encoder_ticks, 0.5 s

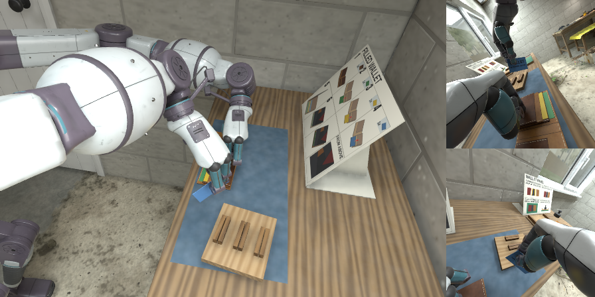R joints 147 17 -111 94 -105 95 -43, 826 3 130, 17 6 -98, 51 -86 3, 0, tips 22 51 153, 29 66 155, 6 67 154. L joints 114 41 -80 68 135 -68 -74, 863 145 30, -3 -34 -94, -2 94 -34, 0, tips 30 -54 100, 26 -59 153, 8 -54 94. Torso joints 280. Base. Camera 817 -443 632, 3 74 -67, 100 1 5
3726,2238,783,3119,853,3127,1556,0,22,51,153,29,66,155,6,67,154,3350,2509,1136,2820,3590,1276,1210,0,30,-54,100,26,-59,153,8,-54,94,280,0,0,2048

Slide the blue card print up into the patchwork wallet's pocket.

3698,2240,829,3113,902,3148,1769,0,25,76,142,29,46,146,7,59,150,3350,2509,1136,2820,3590,1276,1209,0,30,-55,100,25,-61,153,8,-54,93,280,0,0,2048
